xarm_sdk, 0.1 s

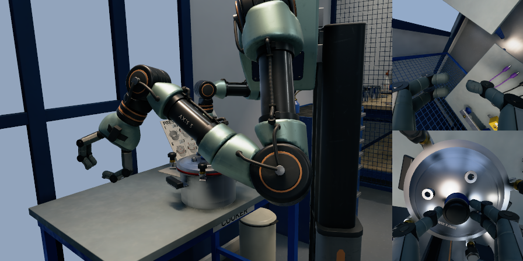R 301 -343 206, 0 0 -100, -35 -94 0, 46, tips 0 -34 146, 12 29 147, -12 29 147. L 439 281 319, 58 0 -81, -81 0 -58, 25, tips 0 22 130, 12 -20 131, -12 -20 130. Base. Camera 68 954 556, 20 -96 -20, -98 -20 -4
right.set_servo_cartesian([300.9, -343.5, 206.3, -179.9, 0.2, -20.3])
right.set_gripper_position(308)
right.move_thumb(0.0, -33.9, 146.2)
right.move_index(11.5, 28.8, 146.8)
right.move_middle(-11.5, 29.1, 147.1)
left.set_servo_cartesian([438.5, 280.6, 319.2, -144.5, 0.0, -90.2])
left.set_gripper_position(167)
left.move_thumb(0.0, 21.7, 129.9)
left.move_index(11.5, -20.4, 130.5)
left.move_middle(-11.5, -20.0, 130.1)
base.move(0.0, 0.0, 0.0)

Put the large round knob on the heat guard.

right.set_servo_cartesian([300.5, -342.2, 206.8, -179.8, 0.3, 9.1])
right.set_gripper_position(359)
right.move_thumb(0.0, -37.0, 145.8)
right.move_index(11.5, 33.8, 146.8)
right.move_middle(-11.5, 34.2, 147.0)
left.set_servo_cartesian([438.3, 280.8, 319.3, -144.5, 0.0, -90.2])
left.move_thumb(0.0, 22.4, 129.9)
left.move_index(11.5, -20.5, 130.4)
left.move_middle(-11.5, -20.1, 130.0)
base.move(0.1, 0.1, 0.0)
